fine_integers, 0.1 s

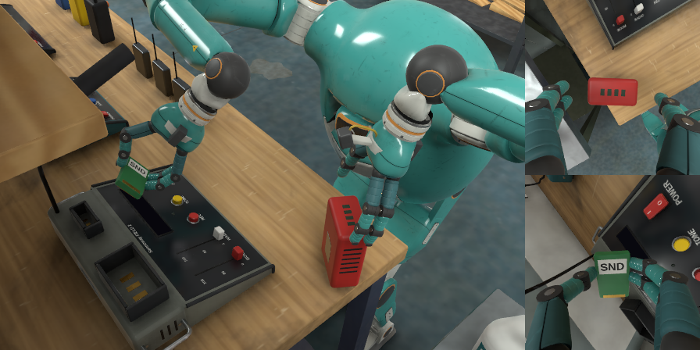R 592 -101 135, 64 -30 -71, -49 55 -67, 41, tips 0 -29 145, 12 29 146, -12 29 146. L 383 205 173, 27 -17 -95, -55 -84 0, 120, tips 0 69 145, 12 -68 147, -12 -67 147. Camera 824 527 746, -45 -55 -70, -78 63 0
59200,-10061,13486,-10278,22995,-7862,4139,0,-2901,14459,1151,2949,14629,-1152,2946,14629,38291,20471,17300,28880,-8557,4697,12017,0,6947,14515,1152,-6845,14692,-1151,-6716,14697

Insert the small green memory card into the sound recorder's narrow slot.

60359,-10054,14204,-12879,20669,-10196,2684,0,251,13086,1152,247,13733,-1152,243,13733,38277,20483,17302,28874,-8554,4702,12033,0,6967,14508,1152,-6835,14699,-1151,-6749,14688
